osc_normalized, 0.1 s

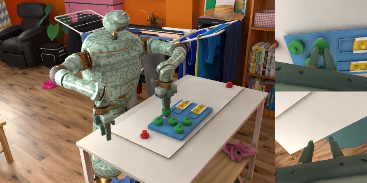R 642 -360 106, 0 0 -100, 100 -1 0, 41. L 595 22 92, 0 0 -100, 0 100 0, 14. Base. Camera 1573 -765 786, -76 48 -43, 56 83 -6

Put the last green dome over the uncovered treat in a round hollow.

[0.000, 0.000, 0.000, 0.000, 0.000, 0.000, 0.26, 0.004, 0.000, -0.017, 0.000, 0.000, 0.000, 1.00, 0.000, 0.000, 0.000]
